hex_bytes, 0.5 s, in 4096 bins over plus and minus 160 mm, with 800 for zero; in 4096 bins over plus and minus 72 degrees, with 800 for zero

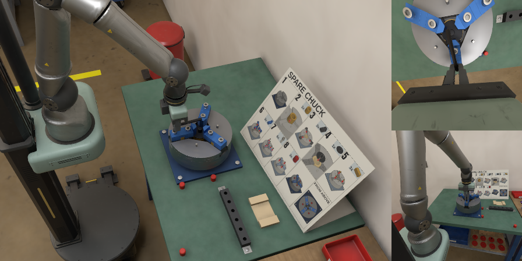R -46 980 813, 0 100 0, 25 0 -97, 9. Base. Camera 1140, 1 78 63, 100 -1 0

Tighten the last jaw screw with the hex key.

7F27F57F18028086D1FFF800800800
